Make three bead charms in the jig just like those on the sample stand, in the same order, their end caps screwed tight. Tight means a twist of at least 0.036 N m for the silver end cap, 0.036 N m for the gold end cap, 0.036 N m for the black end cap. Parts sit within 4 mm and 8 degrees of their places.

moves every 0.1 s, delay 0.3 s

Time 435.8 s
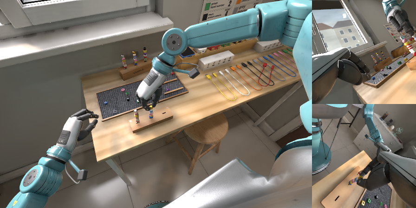C553 R497604327503600500416502446000t515535624i516557625m507544564e580533331 L446615320532559575500579438002t515462624i521445625m504444625e413601200

R500500500500516500500
R500500501500515500500
R500500501500513500500
R500500500500509500500
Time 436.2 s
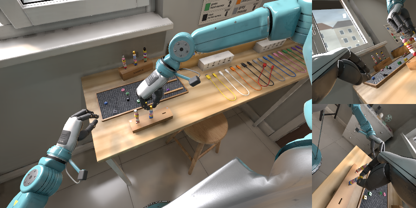C553 R497604327502600500406502467000t515535624i516557625m507545563e583530329 L446615320532559575500579438002t515462624i521445625m504444625e413602200

hold
hold
hold
hold
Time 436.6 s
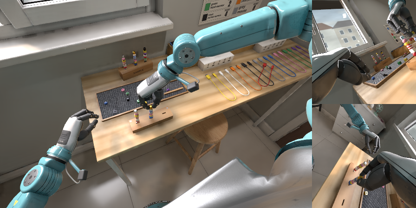C553 R496604327502600499402502482000t515535624i516557625m507545563e585528328 L446615320532559575500579438002t515462624i521445625m504444625e413602200

R500500500500503500500
R500500500500507500500
R500500499500510500500e505503498
R500500500500513500500
R500500500500515500500t503510497
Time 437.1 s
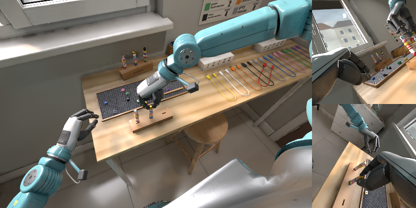C553 R497604327502600499401502486000t515535624i516557625m507545563e585528328 L446615320532559575500579438002t515462624i521445625m504444625e413601200

R499500499500515500500t503507498i501494498
R499500499500515500500t503504499i500496499
R500501500500515500500m500500502
R500501500500516500500
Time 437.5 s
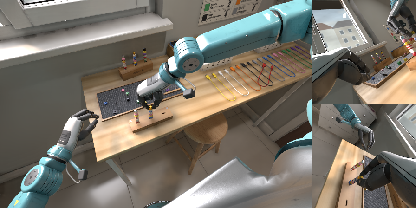C553 R496605328502600499400502504000t515535624i516557625m507545563e586529328 L445616321531559575500579438002t515462624i521445625m504444625e414602201

R500500500500516500500m500500503
R500500500500515500500t501505499i501495498
R500500500500515500500t501504499
R500500500500515500500
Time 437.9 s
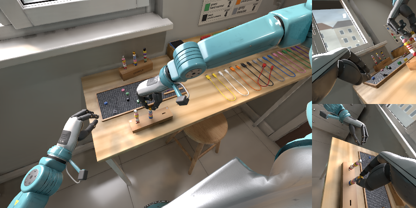C553 R496605327502600499404502526001t516535624i516558626m507544565e587531328 L445616321532559575500579438002t515462624i521445625m504444625e414602201

R500500500500515500500
R500500500500515500500
R500500500501515500500e493502503
R500500500501512500500
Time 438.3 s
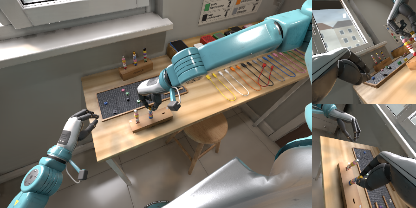C553 R496605327502600498411502546001t516535624i516557625m507545567e587534328 L445616321531559575500579438002t515462624i521445625m504444625e414602201

R500500499500509500500
R500500500500505500500
hold
hold
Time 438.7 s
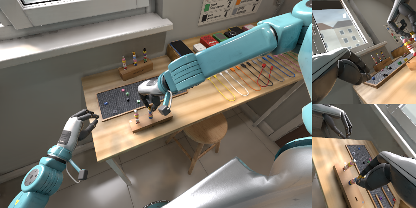C553 R493607328501600498421502561001t516535624i516557625m507545567e581537331 L442618320530559575501579438002t515462624i521445625m504444625e413603200

hold
Rt500502500i500498500
Rt500499500i500499500
Ri500501500
Rt500498500i500502500
Rt501498500i500503500
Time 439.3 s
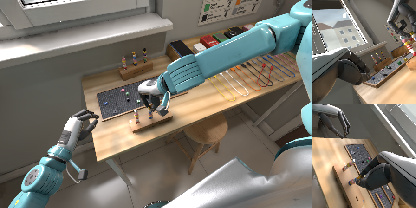C553 R493607328501600498423502563002t515534624i516558626m507545567e580538331 L442618320530559575501579438002t515462624i521445625m504444625e413603200

Rt501497500i500503500
Rt500496500i499506500m500500502
Rm500501503
Rm499501503
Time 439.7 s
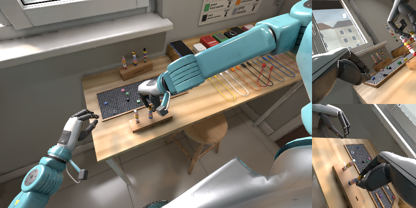C553 R493607328501600498423502563005t516532624i516560626m507545567e580538331 L442618320530559575501579438002t515462624i521445625m504444625e413603200

Rm499500502
Rt500499500m500500502
Rm500500502
R500500500500498500500m500500502
R501500500500493500500
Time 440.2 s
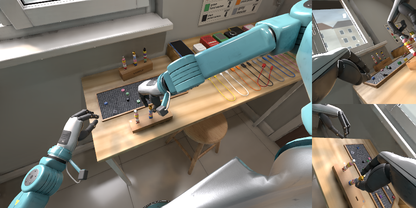C553 R493607328501600498423502563012t516529624i515565626m506545570e580538331 L442618320530559575501579438002t515462624i521445625m504444625e413603200

R501500500500486500500
R501500500499478500500m500499501
R500500500499472501500
R500500500499468501500m500499501e505486498
R500500500499466501500m500499501
